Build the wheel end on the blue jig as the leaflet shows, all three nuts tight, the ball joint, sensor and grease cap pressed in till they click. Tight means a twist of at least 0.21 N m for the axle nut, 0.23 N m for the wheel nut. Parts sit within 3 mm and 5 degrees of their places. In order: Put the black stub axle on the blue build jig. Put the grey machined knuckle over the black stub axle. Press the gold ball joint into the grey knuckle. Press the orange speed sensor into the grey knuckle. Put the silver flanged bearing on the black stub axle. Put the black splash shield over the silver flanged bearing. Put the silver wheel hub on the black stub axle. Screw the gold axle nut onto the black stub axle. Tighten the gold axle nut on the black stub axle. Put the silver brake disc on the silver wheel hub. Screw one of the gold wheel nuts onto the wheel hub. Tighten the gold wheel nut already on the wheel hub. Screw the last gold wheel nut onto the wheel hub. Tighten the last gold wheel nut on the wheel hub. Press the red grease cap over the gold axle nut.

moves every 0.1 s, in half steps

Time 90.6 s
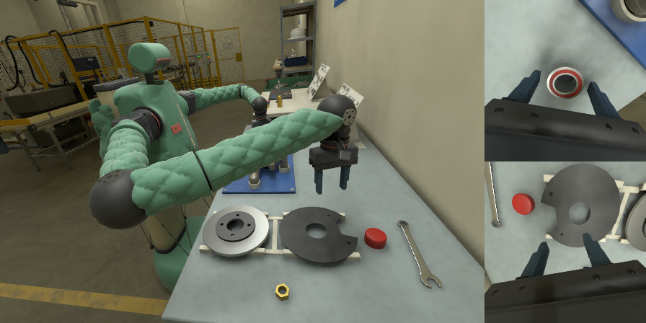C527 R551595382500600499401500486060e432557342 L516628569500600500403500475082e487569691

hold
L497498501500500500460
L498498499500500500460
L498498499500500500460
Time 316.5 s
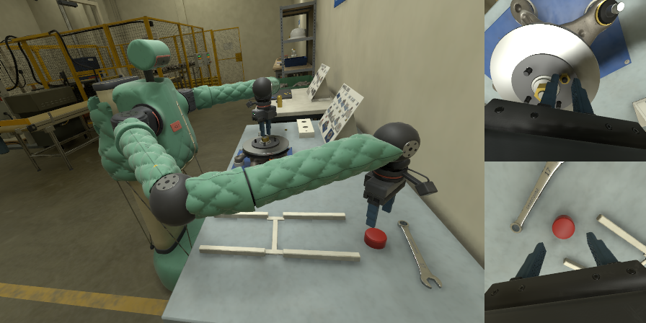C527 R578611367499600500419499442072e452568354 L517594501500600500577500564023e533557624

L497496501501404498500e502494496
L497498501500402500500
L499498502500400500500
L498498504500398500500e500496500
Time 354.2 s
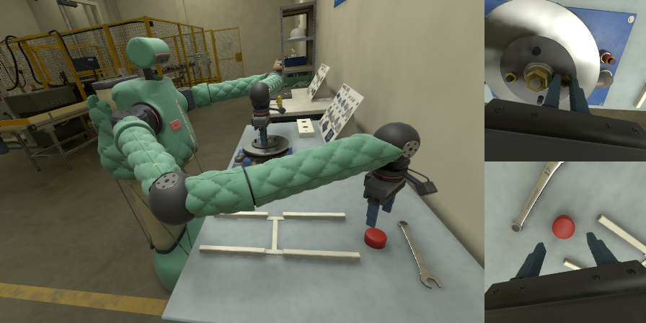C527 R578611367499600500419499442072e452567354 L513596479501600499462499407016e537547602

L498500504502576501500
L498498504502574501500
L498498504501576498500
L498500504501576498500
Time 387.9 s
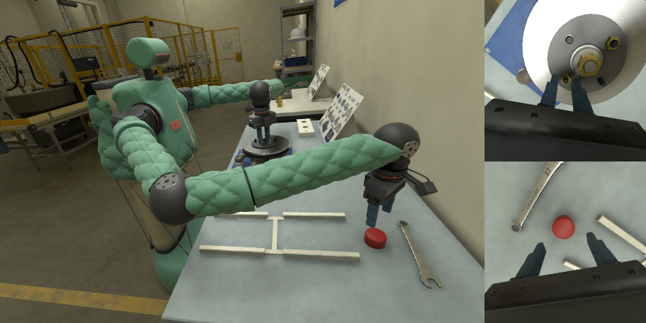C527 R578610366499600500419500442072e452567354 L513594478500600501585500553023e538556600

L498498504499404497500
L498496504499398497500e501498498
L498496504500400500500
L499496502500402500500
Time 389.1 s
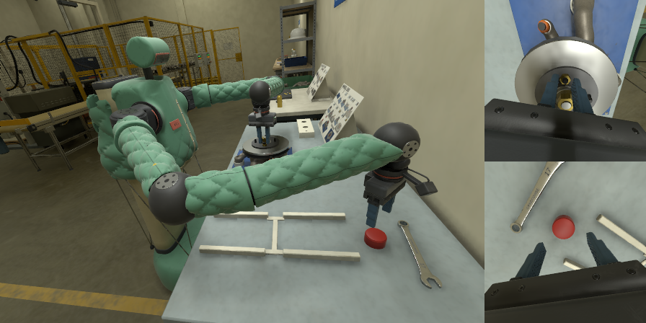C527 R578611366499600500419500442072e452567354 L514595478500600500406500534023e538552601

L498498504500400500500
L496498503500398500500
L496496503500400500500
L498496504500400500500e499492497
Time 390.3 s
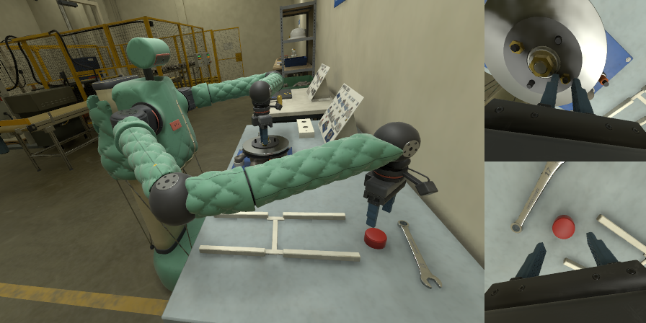C527 R578610367499600500419500442072e452567354 L513594479500600501533500406023e537545602

L496500503500420500500
L499498502500442500500
L499506502500468500500
L498514504
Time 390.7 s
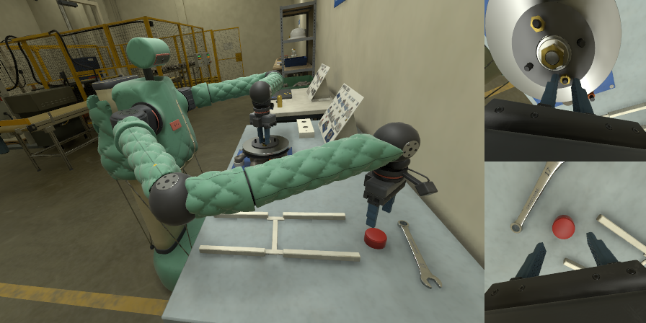C527 R578611367499600500419500442072e452567354 L513595479500600501571501430023e537545602

L498512504
hold
hold
hold
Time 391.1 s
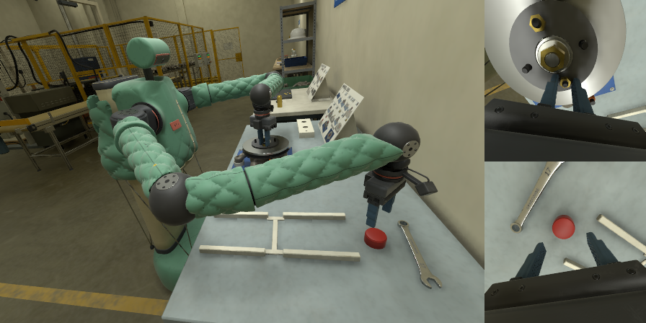C527 R578610367499600500419500442072e452567354 L513597479500600501571501430023e537547602

L497496501499500497497
hold
L498498504500500500497
L498498504
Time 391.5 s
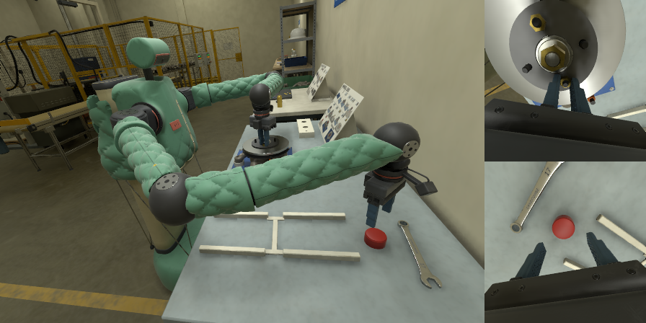C527 R578610366499600500419500442072e452567354 L513597479500600501571500430018e537546602

L499496502500500500497
hold
L496496503500500500497
hold
L496496503500508500500
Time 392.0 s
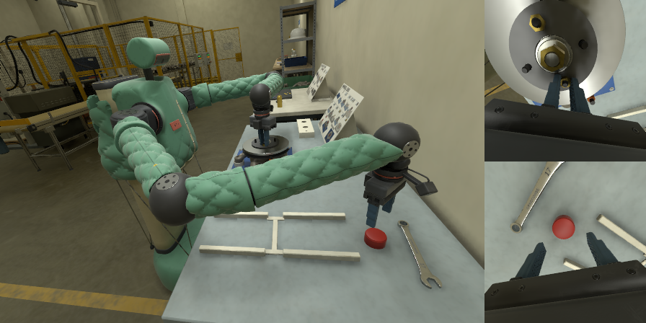C527 R578611367499600500419499442072e452567354 L513597479500600501571500430016e537546602

L497496501500522500500
L497496501500544500500e501504494
L497496501500572500500
L497496501500594500500
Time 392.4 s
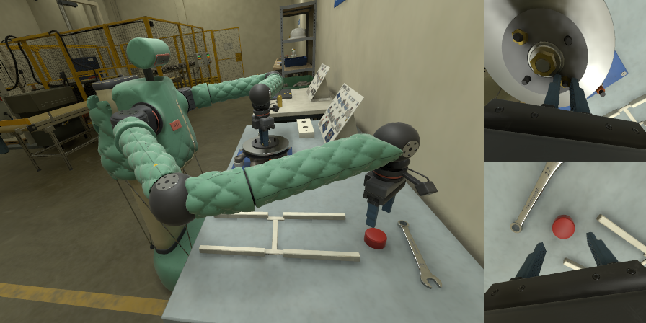C527 R578611367499600500419499442072e452567354 L513597479501600501537500407016e537546602

L497496501499598502500
L497496501499598502500e502516496
L497496501500598500500
L497496501500598500500
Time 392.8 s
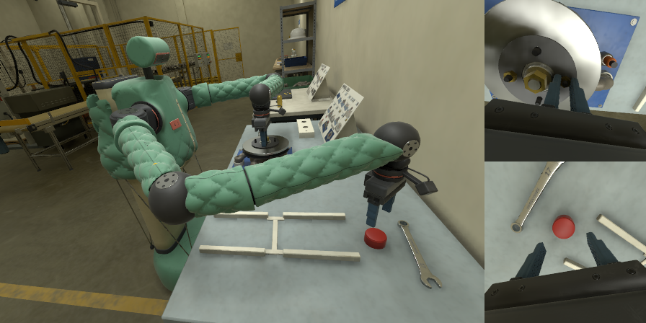C527 R578610367499600500419500442072e452566354 L513597479501600500464501407016e538548601

L497496501500598500500
L497496501499598502500e500512496
L497496501499598502500
L497496501500600500500
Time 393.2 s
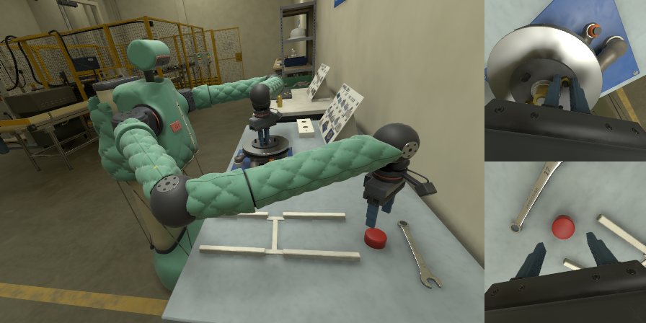C527 R578611366499600500419499442072e452569354 L514597479500600500410500456016e537550601

L497496501500598500500
L497496501500596500500e502510492
L497496501500598500500
L497496501500598500500
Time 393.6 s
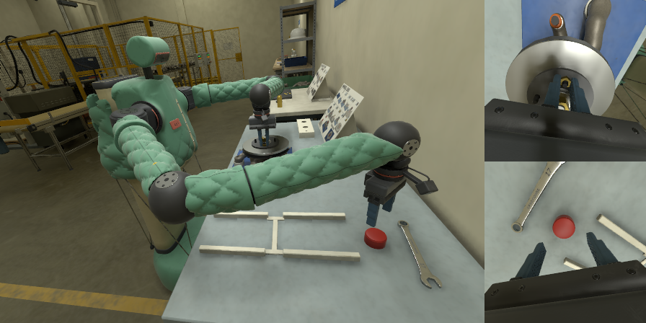C527 R578610367499600500419500442072e452566354 L513597478500600500404500527016e538551601

L499498502500600500500
Re514506511 L499496502499600502500e501512498
L499496502499600502500
L499496502500600500500
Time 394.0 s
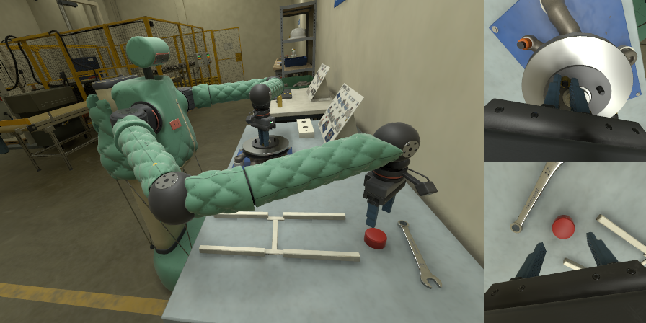C527 R578610367499600500419500442072e452567354 L513597478500600501447499585016e538553601

L499496502500600500500
L499496502500600500500e502510496
L499496502498598499500
L499496502498598499500
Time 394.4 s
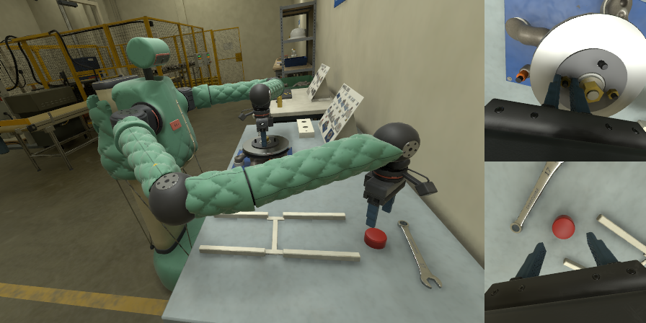C527 R578611367499600500419500442072e452567354 L513597478500600501519499598016e538554601

L499496502500598500500e502510496
L499496502500598500500
L498498504500480500500
hold
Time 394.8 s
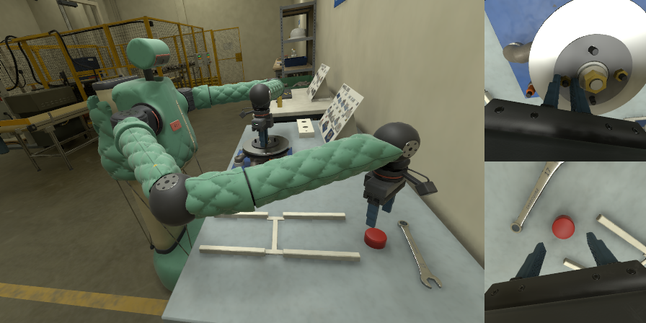C527 R578610366499600500419500442072e452567354 L513597478500600501543499590017e538555601

hold
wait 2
L499498502500498500492
L499498502500498500492
L498498504500500500492
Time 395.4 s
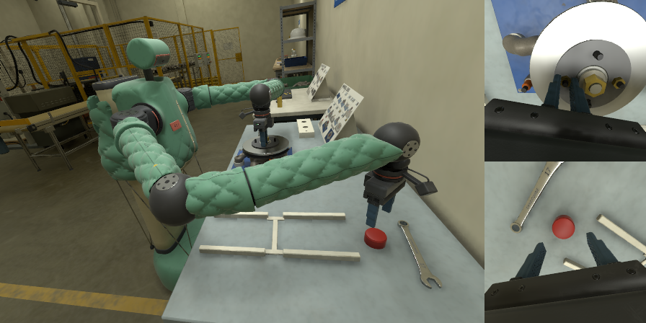C527 R578610367499600500419499442072e452567354 L513597478500600501536499593016e538556601

hold
L498498504500502500500
L498498504501506498500
L498498504501508498500
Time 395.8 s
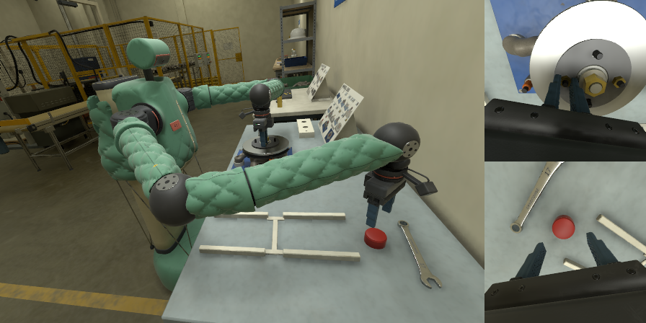C527 R578611367499600500419500442072e452567354 L513597478500600501538499592016e538556601

L498498504500508500500
L498496504500508500500
L498496504500508500500
L498496504500508500500
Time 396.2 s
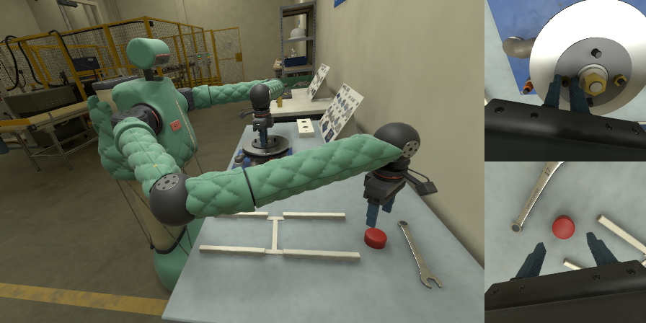C527 R578611366499600500419499442072e452567354 L513597478500600501542499591016e538556601

hold
L498496504500504500500
L498496504500504500500
L498498504500504500500
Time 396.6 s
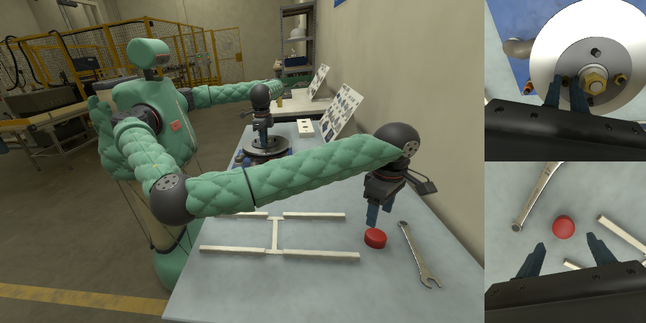C527 R578610367499600500419500442072e452567354 L513597478500600501544499590016e538556601

L498498504500506500500
hold
L498498504500500500500
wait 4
L498498504500502500500
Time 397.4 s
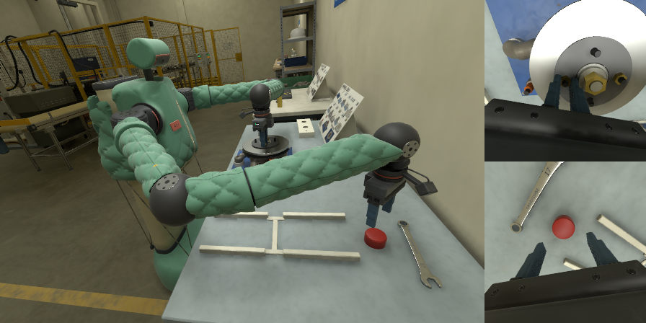C527 R578611367499600500419500442072e452567354 L513597478500600500545500590016e538556601

L496498503500506500500
L496498503500508500500
L496498503500508500500
L496498503500506500500
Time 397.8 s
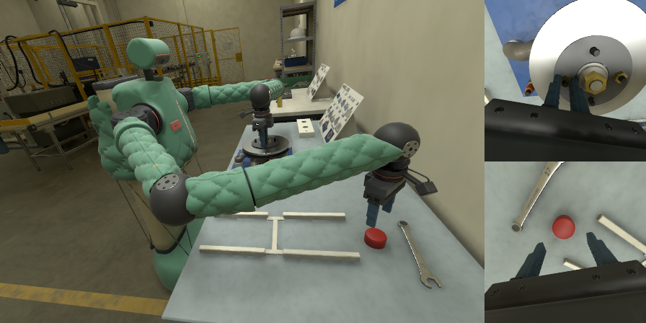C527 R578611367499600500419499442072e452567354 L513597478500600500547500588016e538556601

hold
L498498504500504500500
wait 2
L498498504500502500514
L497498501500502500503
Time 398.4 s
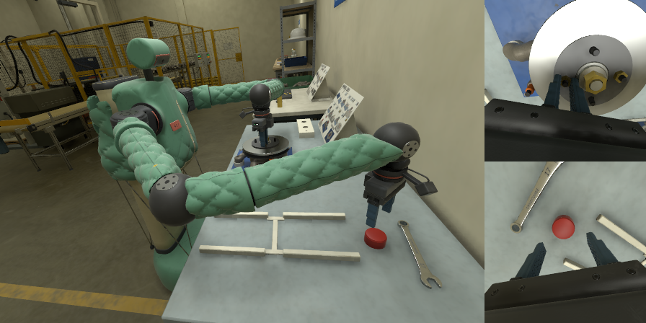C527 R578610366499600500419500442072e452567354 L513597478500600500548500588021e538556601

L499492502
L501480507
L501460503
L500444500
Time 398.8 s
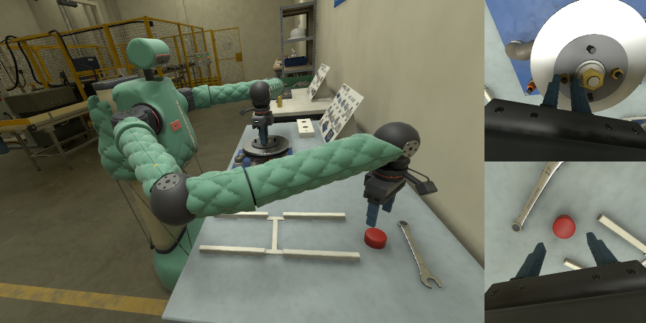C527 R578610367499600500419499442072e453567354 L513593478500600500549500587019e538554601

L500452500
L499474502
hold
hold
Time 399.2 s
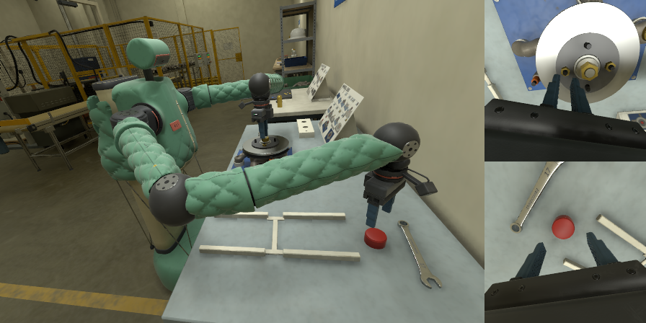C527 R578611366499600500419500442072e452567354 L513587478500600501549499587019e538551600

hold
R497502501 L499488521500500500540
R497510501 L502476543500498500540
R498518504 L508468562498498499540e491492556
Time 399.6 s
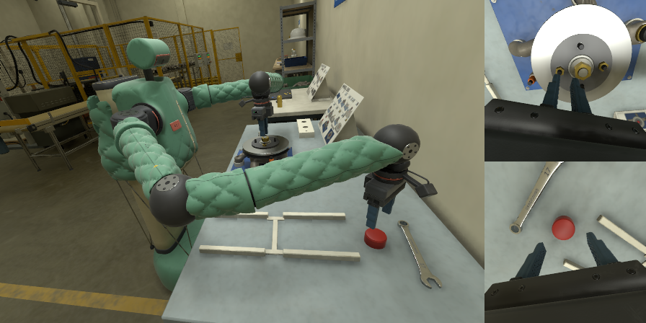C527 R578612366499600500419500442072e452568354 L514585482500600501548500587027e537550604

R500520504 L511466574498498499540
R499522502 L511472583499494502531
R497524501 L509484584501492503500
R497522501 L510490585502492501500e477502580
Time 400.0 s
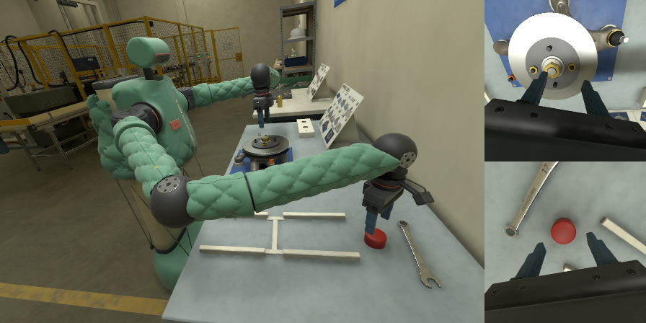C527 R578617367499600500419499442072e452570354 L516580499499600500545500589059e533549622

R497522501 L511492583500492500500
R499524502 L511490587500492500500
R499520502 L511486587500492500500
R498520504 L510488585500492500500
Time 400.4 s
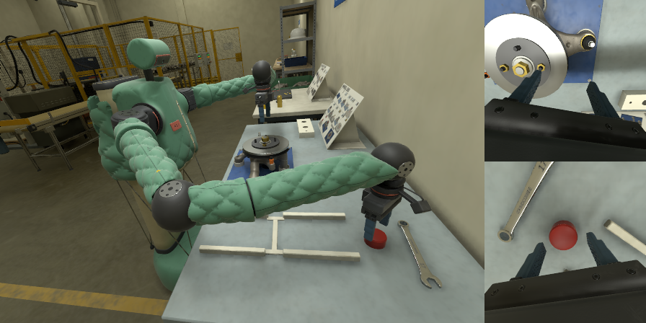C527 R578623367499600500419499442072e452573354 L519578517500600499540501592080e527549641

R499522502 L514490587500492500500
R501524503 L515492585502492501500e460504574
R501524503 L514492587502492501500
R499518502 L512492586500492500500
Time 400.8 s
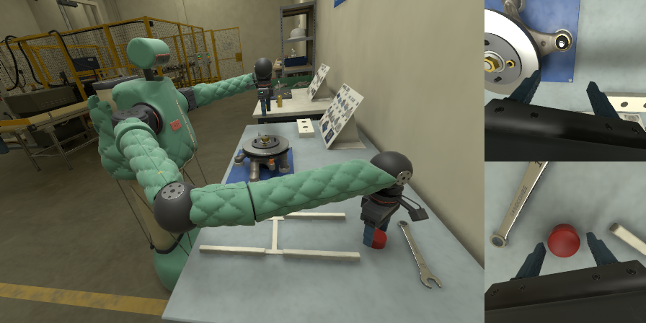C527 R579629367499600500419499442072e452575355 L522577535499600500534500594080e517549659

R498510504 L512492586500492500500
L510492585501492498500
L508492579501492498500e450502558
Re516506512 L507492563500494500500
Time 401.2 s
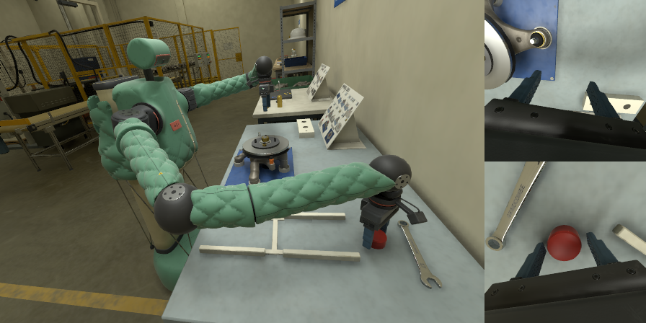C527 R579631367499600500419500442072e452576355 L525576553500600500528500596080e504550675

L505494540e477504525
L502494519
L499502506502498501500
hold
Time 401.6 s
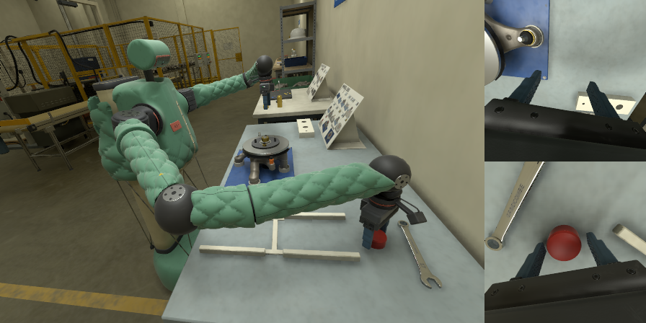C527 R579631367499600500419499442072e452577355 L526575559500600500527500596080e500550679

hold
R497496501
hold
hold
